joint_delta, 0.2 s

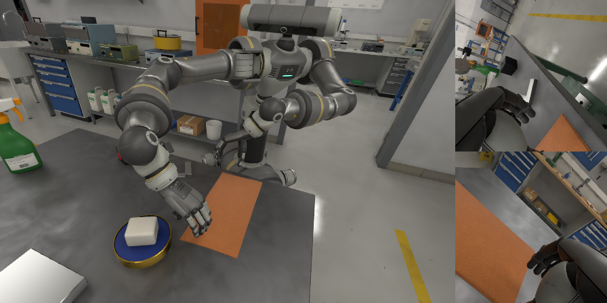R joints 117 72 -112 59 136 -62 -73, 631 -527 59, 0 0 -100, 69 72 0, 48, tips 12 9 104, 17 70 105, 3 70 105, -10 70 102, -23 72 92. L joints 97 -18 -87 74 88 -53 -53, 456 -351 66, 27 -25 -93, 67 74 0, 48, tips 13 -9 105, 18 -69 105, 3 -69 105, -10 -70 102, -23 -71 91. Torso joints 183. Camera 953 -603 453, -76 37 -53, 40 91 6

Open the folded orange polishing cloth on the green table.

R499500500500500500500501t500499500i500500500m500500500r500500500l500500500 L494493504486510496471501t500500500i500500500m500500500r500500500l500499500
